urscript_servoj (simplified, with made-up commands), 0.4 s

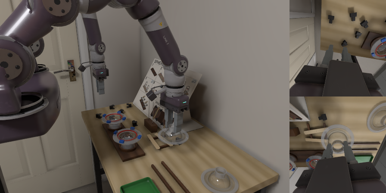R joints -5 45 19 83 -1 33 -6, 509 -148 125, 1 -1 -100, 20 -98 1, 35. L joints 25 34 14 121 -1 11 -22, 348 323 133, -1 0 -100, 5 -100 0, 28. Torso joints 831. Base. Camera 161 -704 483, 37 86 -35, 92 -40 -1
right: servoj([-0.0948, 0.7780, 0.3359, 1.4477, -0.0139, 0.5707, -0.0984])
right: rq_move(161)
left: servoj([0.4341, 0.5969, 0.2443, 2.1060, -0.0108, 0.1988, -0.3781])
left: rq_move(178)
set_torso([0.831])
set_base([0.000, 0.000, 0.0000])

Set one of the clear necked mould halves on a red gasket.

right: servoj([-0.2704, 0.6061, 0.3779, 1.7614, -0.0086, 0.3981, 0.0727])
right: rq_move(251)
left: servoj([0.4340, 0.5730, 0.2952, 2.0745, -0.0093, 0.2024, -0.3797])
set_torso([0.833])
set_base([0.000, 0.000, -0.0001])
